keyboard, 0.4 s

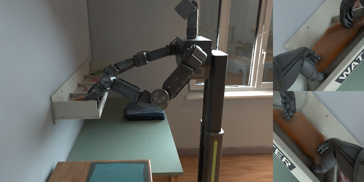R -273 511 1451, -10 99 -2, -98 -10 -16, 44, tips 12 11 104, 17 68 105, 4 68 105, -11 68 102, -23 69 91. L -270 511 1276, -10 99 2, 98 11 -16, 44, tips 13 -11 105, 18 -68 105, 3 -68 105, -10 -68 102, -23 -70 92. Base. Camera 867, -1 31 95, 100 2 0

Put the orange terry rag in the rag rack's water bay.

R> a3 x10 thumb 0 6 0 index 1 -5 0 middle 0 -5 0 ring 0 -4 0 little 0 -7 -1 L> a4 w1 x10 thumb 0 -5 0 index 0 5 0 middle 0 5 1 ring 0 6 0 little 0 4 0
